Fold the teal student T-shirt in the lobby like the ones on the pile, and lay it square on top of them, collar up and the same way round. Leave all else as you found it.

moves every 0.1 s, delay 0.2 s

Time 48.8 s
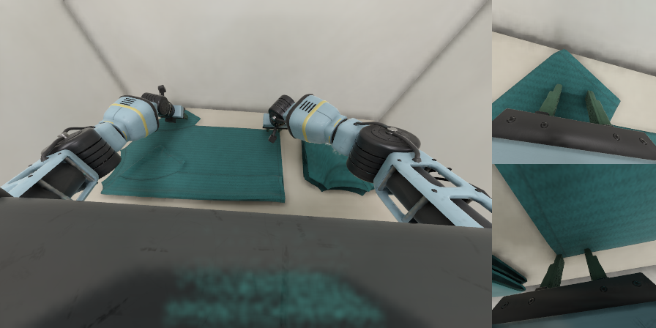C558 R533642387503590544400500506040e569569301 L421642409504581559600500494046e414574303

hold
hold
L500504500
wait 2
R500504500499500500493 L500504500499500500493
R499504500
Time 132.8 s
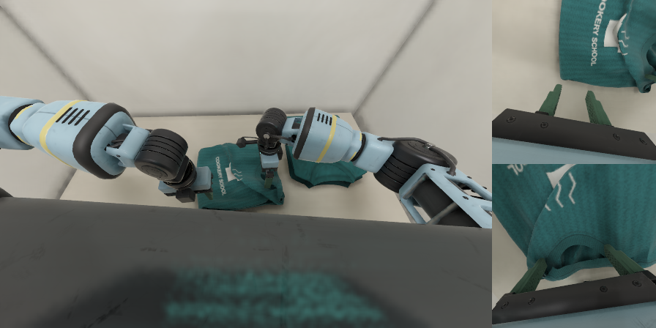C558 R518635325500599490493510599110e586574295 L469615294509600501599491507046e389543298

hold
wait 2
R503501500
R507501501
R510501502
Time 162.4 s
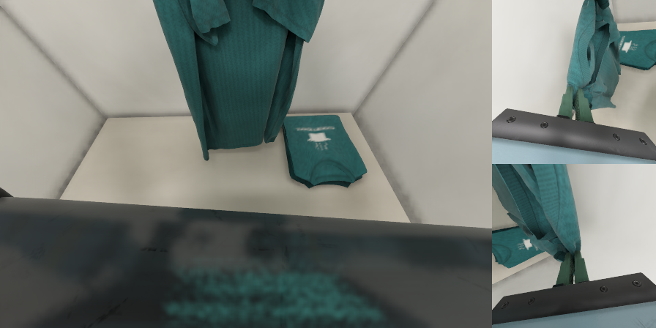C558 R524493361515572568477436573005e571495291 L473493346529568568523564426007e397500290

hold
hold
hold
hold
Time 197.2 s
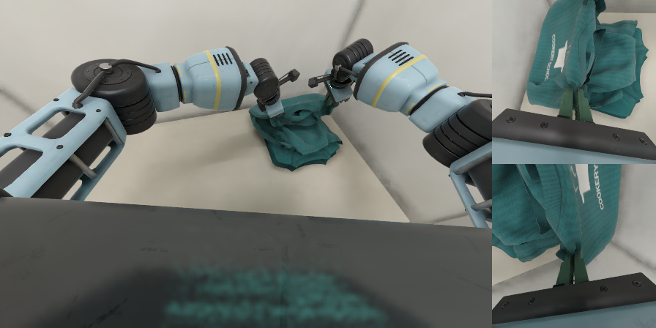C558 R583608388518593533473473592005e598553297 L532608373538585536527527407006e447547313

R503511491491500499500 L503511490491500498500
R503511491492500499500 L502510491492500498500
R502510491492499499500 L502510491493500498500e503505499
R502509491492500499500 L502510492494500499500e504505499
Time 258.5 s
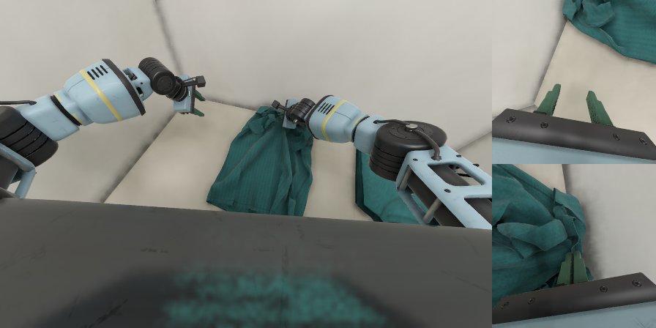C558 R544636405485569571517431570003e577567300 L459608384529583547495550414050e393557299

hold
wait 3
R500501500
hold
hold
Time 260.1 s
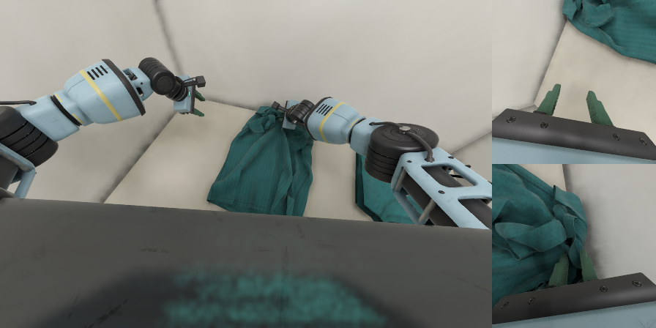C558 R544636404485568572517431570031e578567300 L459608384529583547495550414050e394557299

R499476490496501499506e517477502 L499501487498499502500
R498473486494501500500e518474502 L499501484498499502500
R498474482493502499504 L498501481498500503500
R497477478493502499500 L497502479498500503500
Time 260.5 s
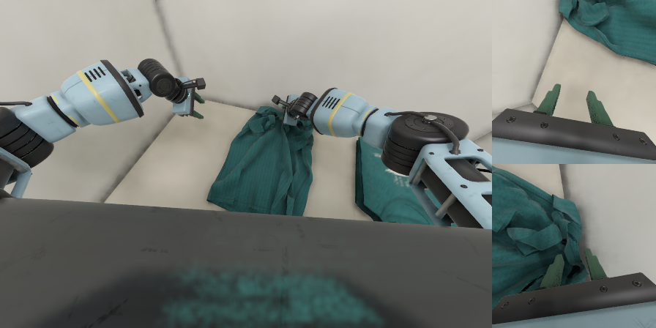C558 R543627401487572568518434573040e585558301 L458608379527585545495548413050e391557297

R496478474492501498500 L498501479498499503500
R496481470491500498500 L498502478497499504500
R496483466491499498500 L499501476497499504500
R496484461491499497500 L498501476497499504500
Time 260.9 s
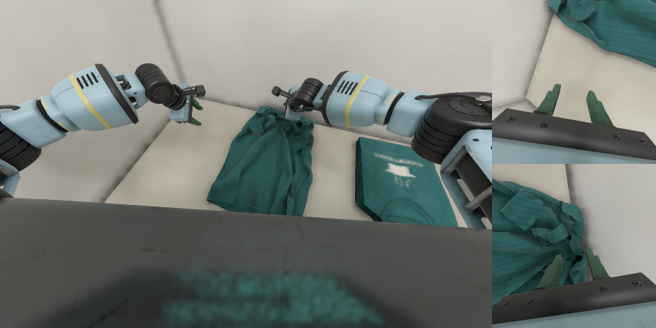C558 R542617389490580559517443580044e593549299 L457609370522588543493545411050e388556295

R496486459491500497504 L498501477497499503500
R496489458491500497500e513481494 L498501477497499503500
R497492459492499498500 L498501478497499503500
R497494460492499498500 L499501481498500503500
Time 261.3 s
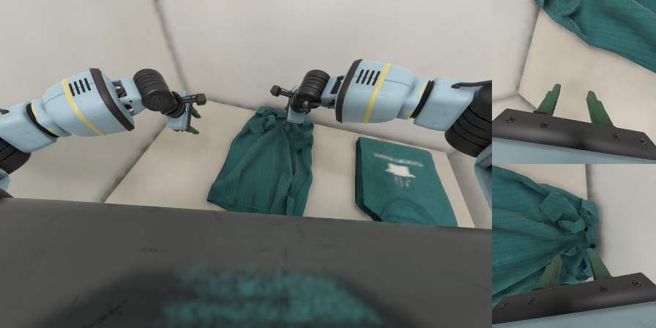C558 R540611372494587549515452587048e600541297 L456609359517590539492541409050e384555293

R497497462493500498500 L499501483498500503500
R497498467494500498500 L499501486498499502500
R498500477495500499504 L499501490e498496499
R499501490 L499501495499500501500
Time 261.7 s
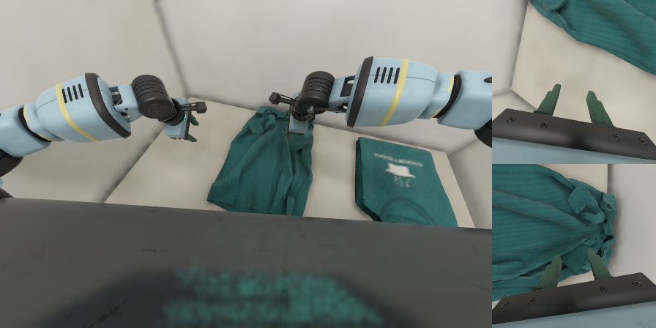C558 R539609355496591540513460591048e604537294 L456609351513592537491538408050e383555291

hold
R500500500500500500497
hold
hold
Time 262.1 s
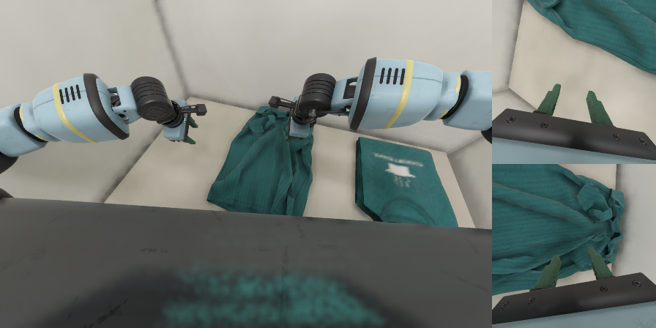C558 R539609353496592539513462592049e605537294 L455610350512592536491537408050e382554291

hold
B499500495
B497501482
B495503464
B493504450
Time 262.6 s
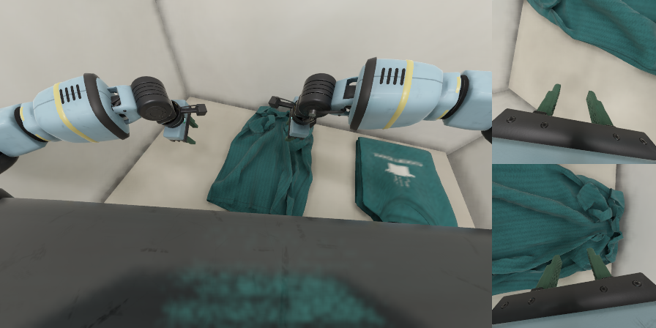C558 R539609353496592539513462592049e606537292 L456610350512592536491537408050e383554292

B492504444
B493504446
B494503456
L500500501 B496502473
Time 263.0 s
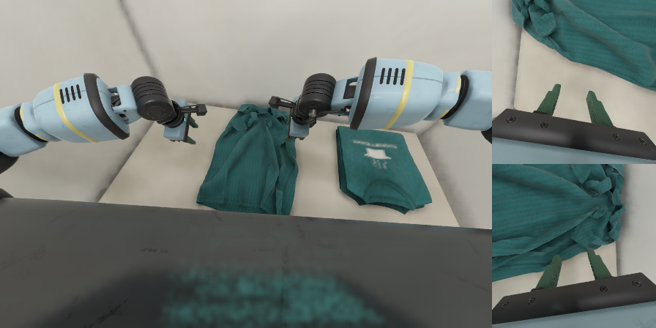C558 R539609353496592539513462592049e606537292 L456610350512592536491537408050e384554293

hold
hold
hold
hold
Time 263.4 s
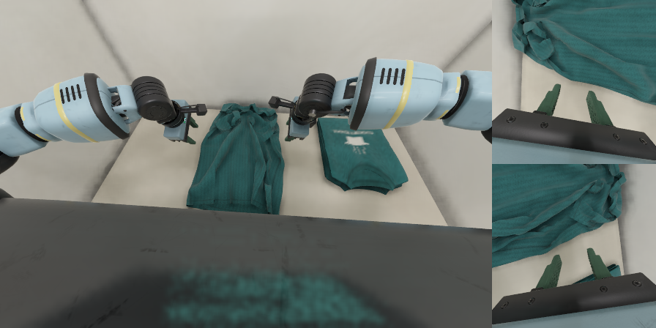C558 R539609353496592539513462592049e605537294 L456609350512592536491537408050e383554291

hold
R498500487499500500500 L499500489499500500500
R496501473497500501500 L498501478497500500503
R496501466496500501500 L497502471496499500500
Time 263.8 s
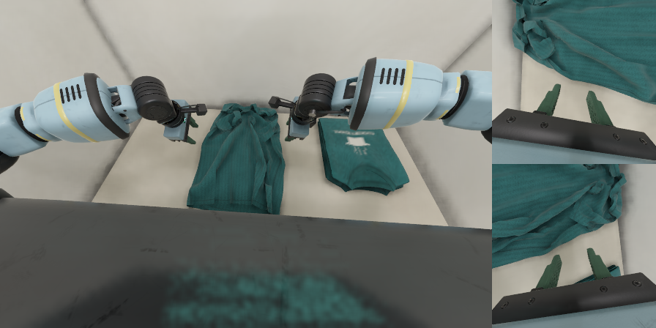C558 R539609352496592538513462592049e605537294 L456609350512593536491537408050e382554291

R496502463496500501500 L497503468495499499500
R495505460495501502500 L498505467494499499496
R495507458494501502503e506501496 L497507466494499500495
R494509456493500502500e505501497 L497510464493500500500
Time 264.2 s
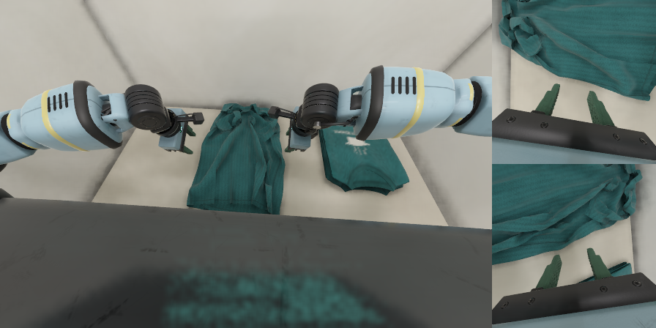C558 R537610337494594533513468594049e610538291 L454611337513595530492531405053e378554286

R494511456493500502500e504505497 L497512464493499499500
R494514458493500502495e503509498 L497513467493499499500
R494515461493500502500 L498515469492499499500
R494517464493500502500 L498517472492499500500
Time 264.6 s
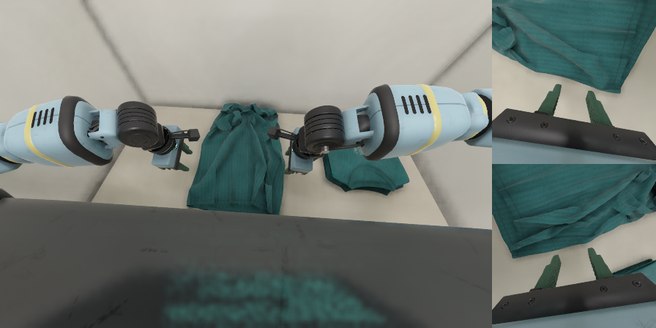C558 R534614317492597524515477596051e612540290 L453615321513597521494522403048e374556282

R495517469493500502500 L499517475493500500503
R496518473493500502500 L499519479493499499500
R496518478494501502500 L499520483493499499496
R496519482495501501503e497511501 L499520488494500500500e501505500
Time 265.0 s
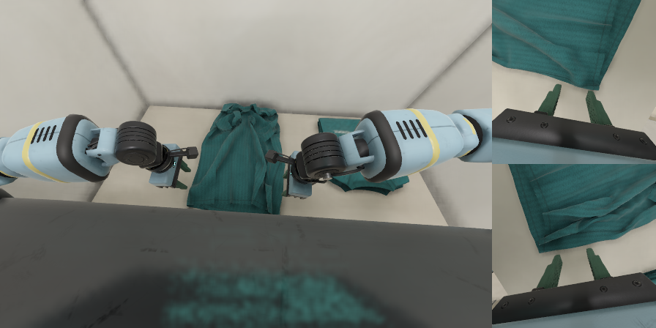C558 R532621302489598514516488598047e612546290 L453622309513599510495511401051e372559279

R497521486495500501500 L500521492496500500500e502505501
R498524490496501501496 L500523494497500500500
R499527492497501501500 L499524494497500500500
R499526494497501501500 L500521497498500500500
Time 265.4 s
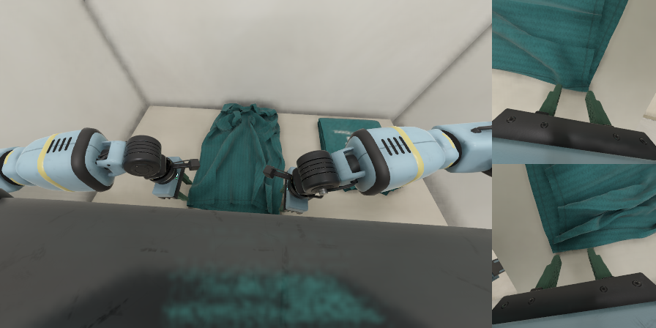C558 R530630295487599506517496598050e610552290 L452632304514599502496503400046e373562279

R499523496 L500518498
R500513499499500500500 L500511499499500500500
hold
R500500500
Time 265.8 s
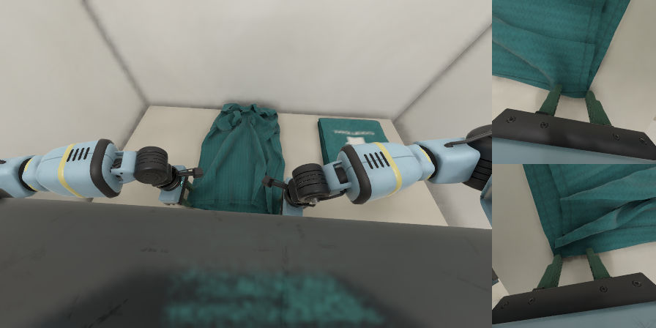C558 R530641292486599503518500598046e609558289 L452641303514599499496500400046e374566278

hold
L500500501
R497501500 L500501504
R495502501 L501502507
R496502501 L501503506
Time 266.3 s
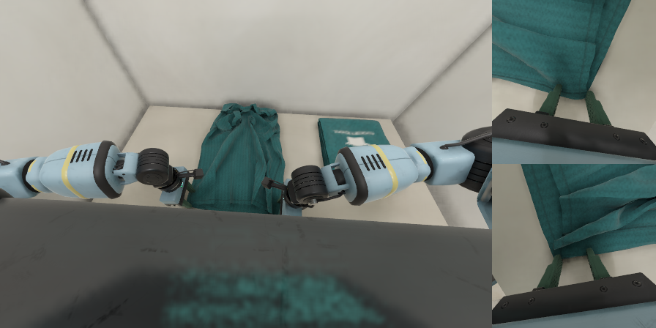C558 R530641293486599503518500598046e609559290 L452641303514599499496499400046e375566279

R499502501 L500503502
R500503500 L500502500
R500503500500500500492 L500502500500500500493
R499503500 L500503500
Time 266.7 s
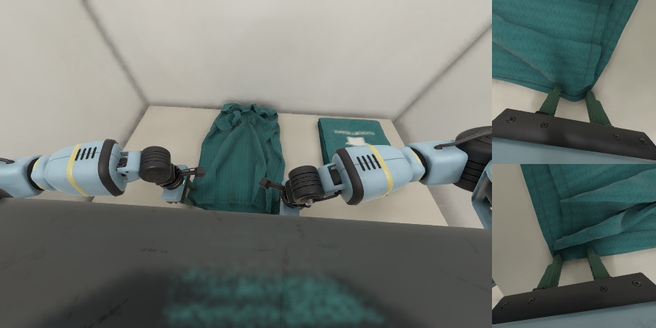C558 R529642293486599503518500598046e608560290 L452642305514599499496499400046e375566279

L500504500
R500503500
R500503500500500500495 L500503499500500500494
hold
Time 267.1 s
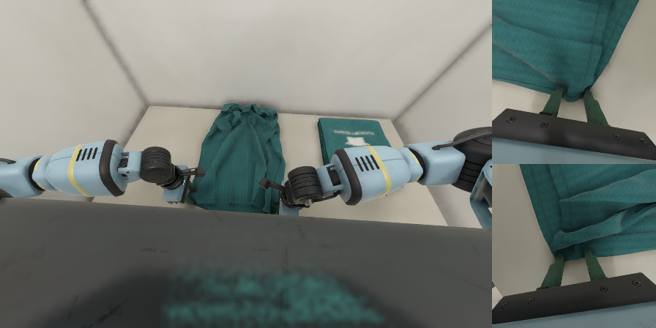C558 R528643293486599503518500598039e608560290 L452642305514599499496500400039e375566280

hold
R501502500
R501502500500500500494 L500502499499500500494
hold
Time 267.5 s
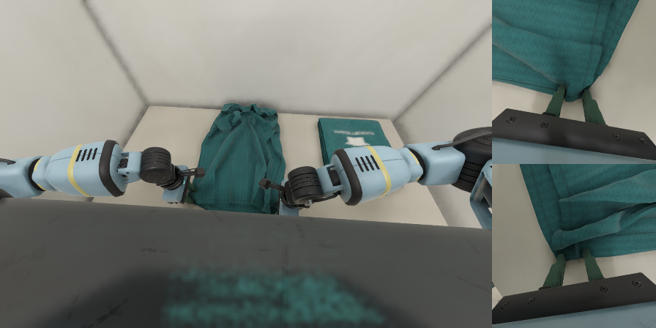C558 R528643293486599503518500598034e608560290 L453642305514599500496500400033e375566280

hold
hold
R500503500500500500493 L500503500500500500494
hold
hold
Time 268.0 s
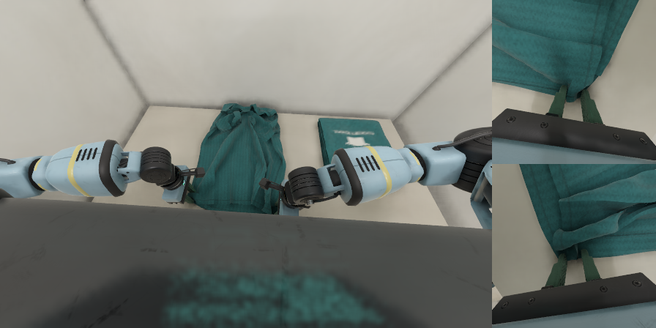C558 R528643293486599503518499598022e608560290 L453642305514599499495500400022e376566280

R500502500
R500502500499501500495 L499503500500499500494
hold
R500503500500500500493 L499502499499500500494
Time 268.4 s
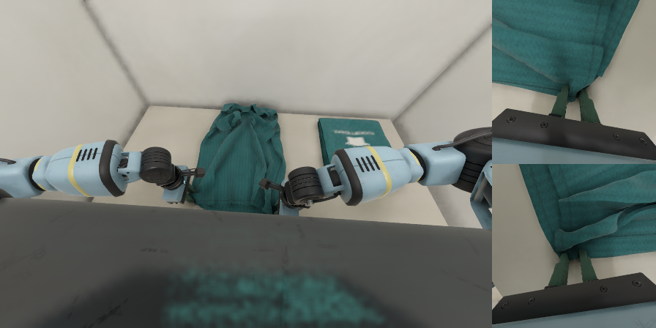C558 R528643293486599503518500598017e608560290 L453642305514599500496500400016e375566280

hold
R501503500500500500497 L500503500500500500496
R501502500
hold
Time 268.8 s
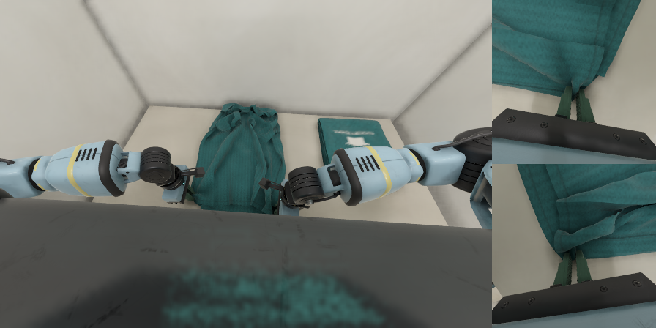C558 R528643293486599503518500598007e608560290 L453642305514599500496500400006e375566280

R500503500
hold
hold
hold
hold
hold
hold
R501502500
hold
R500503500
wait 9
R501502500
hold
R500503500
hold
hold
hold
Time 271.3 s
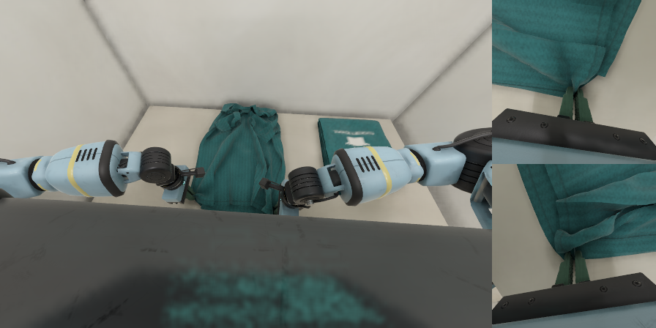C558 R528643293486599503518500598007e608560290 L453642305514599500496500400006e375566280

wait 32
R502496503500499499500 L500498501500501501500
R504489506 L499491503500502502500
R504484508501498500500 L500485505501503502500
R504482508502497500495 L500482506502504503500
R505480510 L500479507502505504500
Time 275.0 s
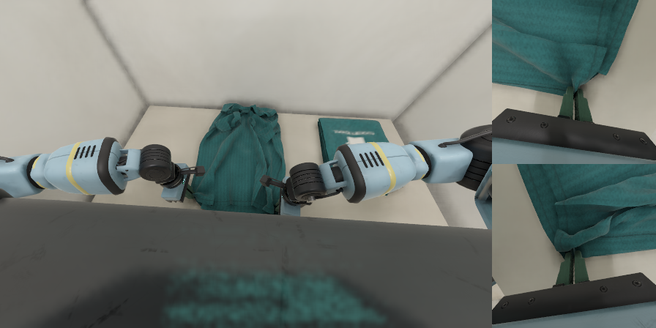C558 R529638295486599503516499599005e609557290 L452639306512599500493501400005e376565280

R506478512501498499500 L500478509502504503500
R507477514503498499500 L499478511503502503500
R507477516504498499500e506481498 L499478512504500503500
R507477517504499499500e505481498 L500476514504499502500
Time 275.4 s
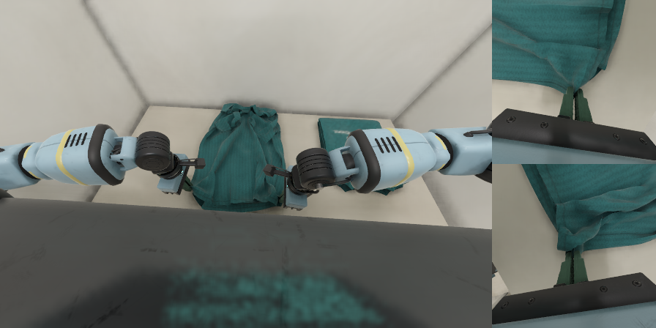C558 R532629300487599507513495599003e612550289 L452629310507600503488504401005e377561283

R507476519504499499500e506483497 L499475516504498502500
R508476520504499500500e508484495 L497476517505498503500
R508475521505499500500 L497476519505498503500
R508476522505499499500 L497476519505498503500
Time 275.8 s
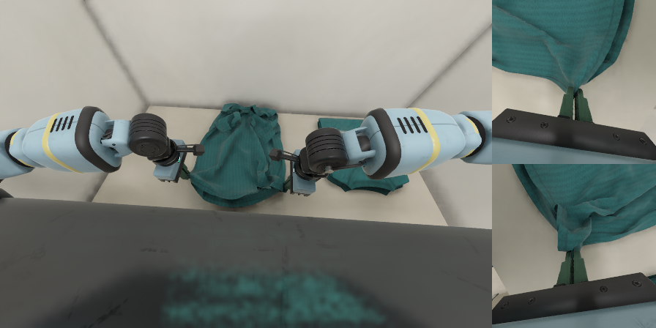C558 R535618308488598512511489599003e615542288 L452618317503599511490511401005e377557285

R508477523505499499500 L496477520505499503500
R508478523505499499500 L495479520505499502500
R508479522504499500500 L495480521505498502500
R507482521504499500500 L495481521504499502500e503488505
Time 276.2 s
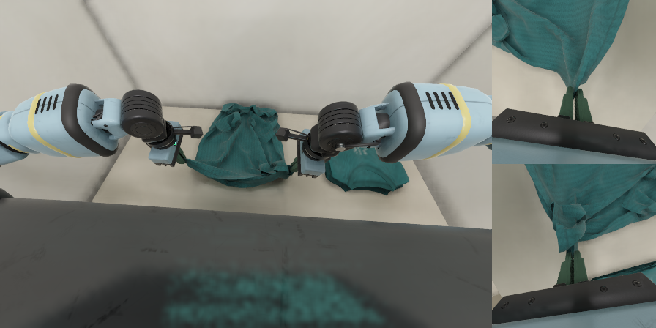C558 R539607318489597520510481598003e617537286 L450608326499598518491518402005e378552288

R507483520504499499500 L496483520504499502500
R507485519504499499500 L496485518504499502500
R506487518503499500500 L496486517504499502500
R505489516503499500500e499491499 L496489516503499502500
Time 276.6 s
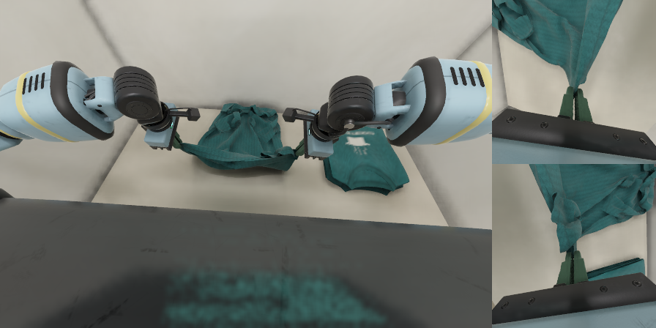C558 R542600327489596525508476597003e618533284 L448600334495597524492524403005e380548289

R504491513e500493499 L497491513502499501500
R502494508502500500500 L498495507
L499499502
hold
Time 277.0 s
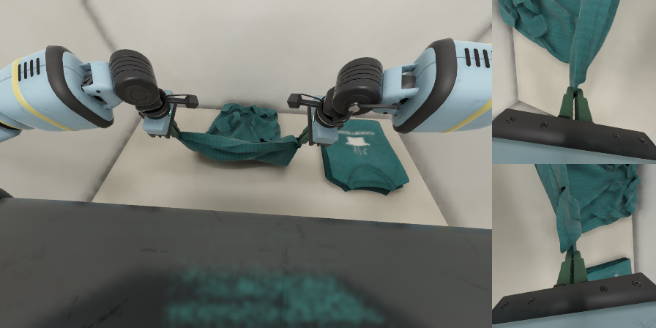C558 R544596333489595528507473596003e618531284 L447596340494596527493527404005e381546291

L500500500
hold
hold
hold
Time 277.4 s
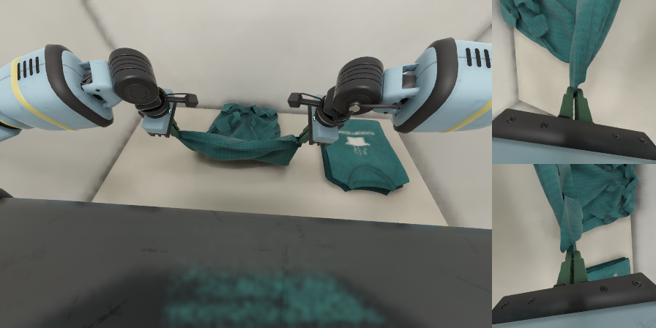C558 R544596333489595528507472596003e618531284 L446596340494596527493527404005e381546291

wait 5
R501494504501500500500 L500494504502500500500
R502488508503500500500 L500488508504500500500
R502485510504500499500 L499485510504500500500
R502484511505500499500 L499485511504500500500
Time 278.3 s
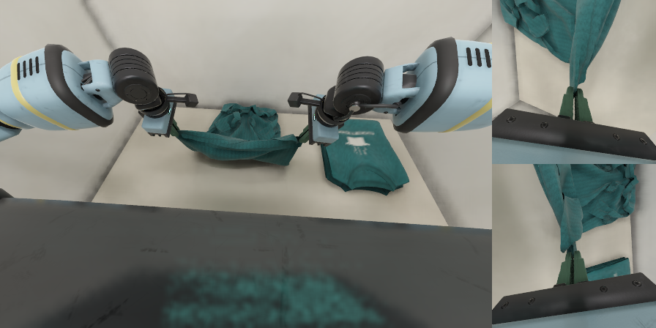C558 R544594334488595530507471595003e619530283 L446594341494595529493529404005e381546291

R503483512505500499500 L499483512505500500500
R503482512505500500500 L499482512506500500500
R503480512506500500500 L499480513506500499500
R503478513507500499500 L499478514506500499500
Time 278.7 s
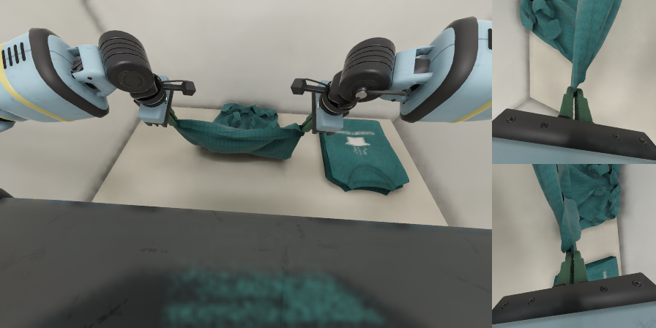C558 R545587339490593536507465593003e619528283 L446587346494593536493535407005e381543291

R503478514507500499500 L499477515507500500500
R502477515507500500500e499490498 L499477515507500500500
R503475516507500500500e498488498 L499475516507500499500
R503473516507500499500 L499473516507500499500
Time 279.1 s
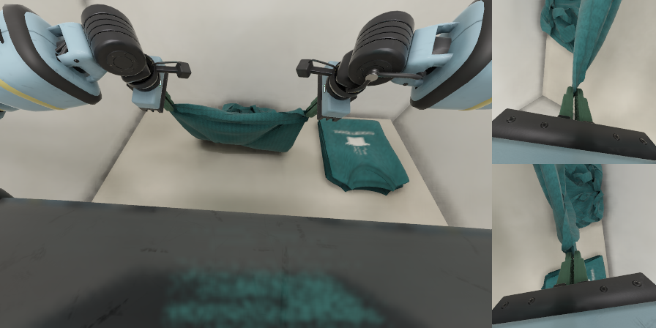C558 R546577345490589545507455589003e619524282 L446578352495589545493544411005e382540292

R503472516508500499500 L499473516508500500500e503488502
R503472516508500499500 L500472517508500500500
R503471517508500499500 L500471518508500499500
R503470518509500499500 L499469518509500499500
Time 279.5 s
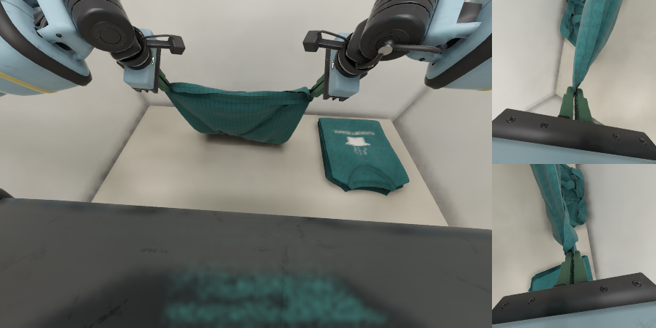C558 R548565352491583555506446584003e618520281 L445566359495584554494554416005e383535292

R502470518509500500500 L499470518509500500500
R502469518509500500500 L500469518509500500500
R503468518509500499500e496487498 L500469519509500499500
R503468518509500499500e495488499 L499468519509500499500
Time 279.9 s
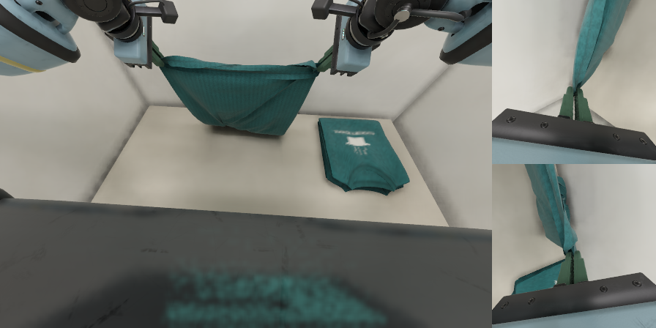C558 R549552360491576565506435576003e617516281 L445552367496576565494564424005e385532293

R502468518509500499500e495492500 L498467518509499499500
R502468519509500499500e494493501 L499468518509499499500
R502466519509500499500 L500466519509500500500
R502468519509500500500 L500468519508500500500
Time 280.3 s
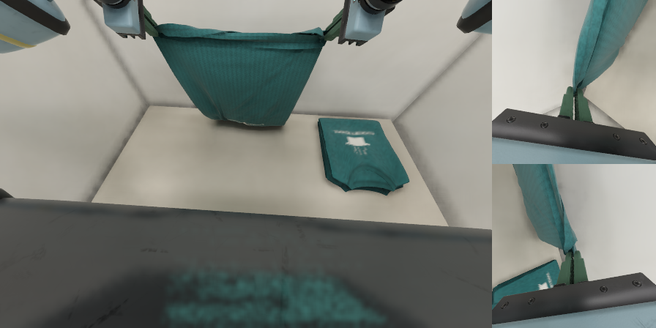C558 R550538368492566574505426567003e614512281 L445538376497567574496574433005e387528295

R502466520509500500500 L500467519509500499500
R502467519509500499500 L499468518509500499500e507489502
R501467518509500499500 L499468518509500500500
R501467516509500499500 L499467517509500500500
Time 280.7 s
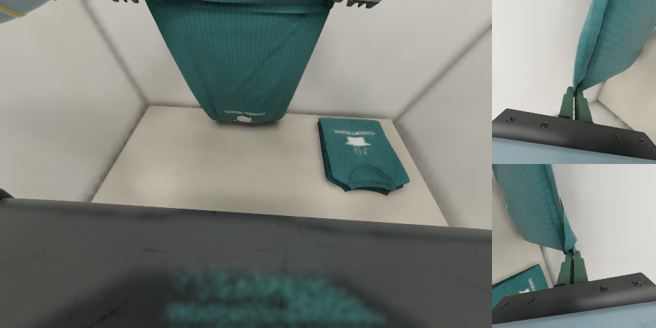C558 R550523377493557582504418557003e611509282 L445524384498557582496582443005e391524296

R502470515508500499500 L499470516509500499500
R502468515509500499500 L500468515509500499500
R501468513509500500500 L500468513508500500500
R501469511508500500500 L500469511508500500500
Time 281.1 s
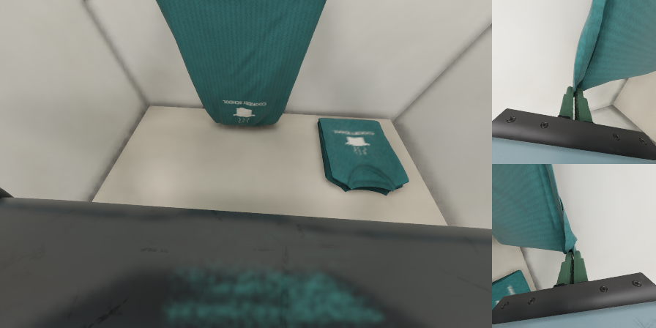C558 R551509384493546589503411546003e607506284 L445510392498546589497589454005e395521298

R501470509507500499500 L499470510508500499500
R501470508507500499500 L499470509508500499500
R501471507508500500500e493491499 L499471507507499500500e507489499
R501473507507500500500 L500472506507500500500e507488500
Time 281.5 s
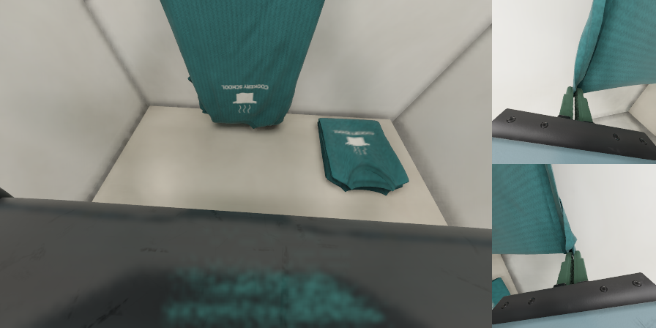C558 R551496389493536593502407536003e603503285 L444496397499536593498593464005e399517299

R502474506507500499500 L500473506507500499500
R501474505506500499500 L499475506506500499500
R501475505506500500500 L500476505506500500500
R501477504506500500500 L499477504505499500500
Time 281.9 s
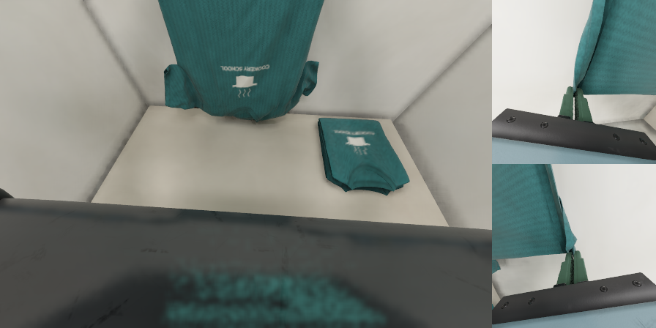C558 R552483392493526596501403526003e600500284 L444484400499526597498597474005e402512299

R501479504505501499500 L499478503505499500500
R501479503505501500500 L500479503505500500500
R501482503505500500500 L499482503505500499500
R500485502504500500500 L500484502504500499500
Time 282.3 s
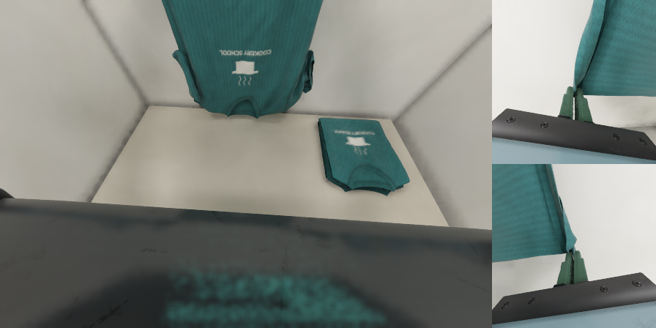C558 R552473394494518598501402519003e596498285 L444474401498519598498598481005e406509300

R500490501 L501490501
R501496500501500500500
hold
hold
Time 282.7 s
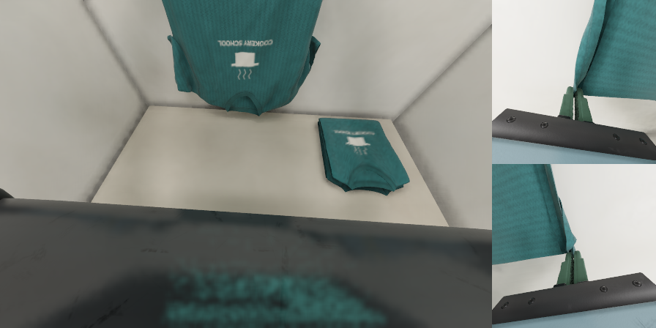C558 R552468394494514599501401514003e595497285 L444468402499515599499599485005e407508300

hold
hold
L499500500
hold
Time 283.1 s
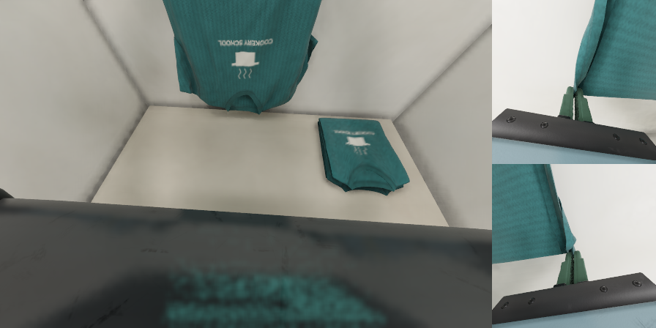C558 R552468394493514599500401514003e595497285 L444468402499515599499599485005e407508300

L499500500
hold
hold
hold
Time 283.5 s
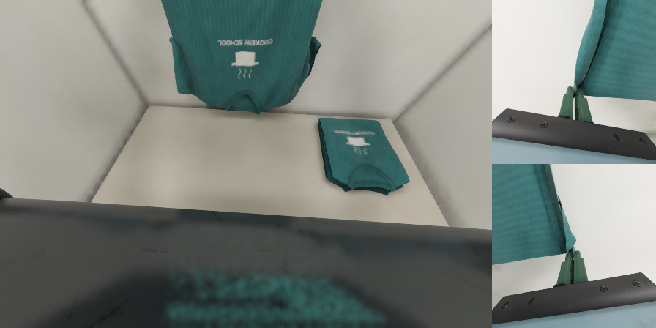C558 R552468394493514599501401514003e595497285 L444469402499515599499599485005e407508300

hold
hold
hold
hold
